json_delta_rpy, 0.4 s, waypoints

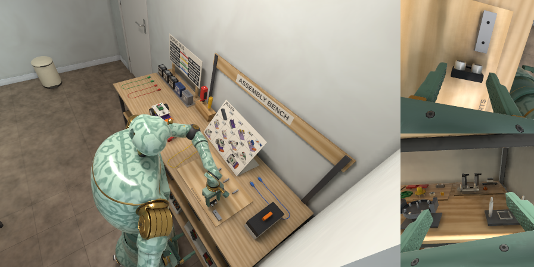R 207 -218 733, 96 26 -7, 27 -94 19, 110. L 384 -93 905, 6 -22 -97, -96 -27 0, 60. Base. Camera 53 -538 2033, 28 62 -74, 95 -31 9

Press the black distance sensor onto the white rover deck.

{"right": {"position": {"x": -0.1, "y": 0.3, "z": 0.1}}, "left": {"position": {"x": -0.2, "y": 0.0, "z": -12.4}, "rotation": {"roll": -0.1, "pitch": 0.0, "yaw": 0.0}}}
